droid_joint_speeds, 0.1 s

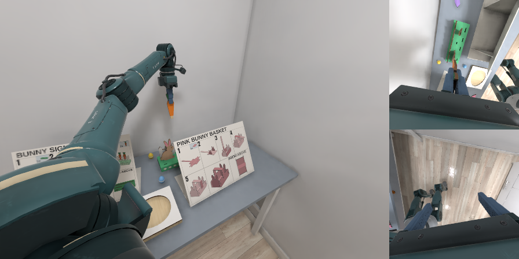R joints 26 127 -5 117 131 -95 19, 276 -395 417, 0 0 -100, 0 -100 0, 110. L joints 111 55 -86 40 -99 113 -37, 492 567 393, 0 0 -100, -36 -93 0, 6. Torso joints 438. Base. Head 41 30. Camera 99 59 591, 65 57 -50, 66 -75 0

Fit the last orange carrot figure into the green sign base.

[-0.01, 0.01, 0.02, 0.01, 0.01, 0.00, 0.01, 0.00, 0.00, 0.00, 0.00, -0.02, 0.00, -0.01, -0.02, 1.00, 0.000, 0.101, -0.054, -0.06, 0.00, 0.00]
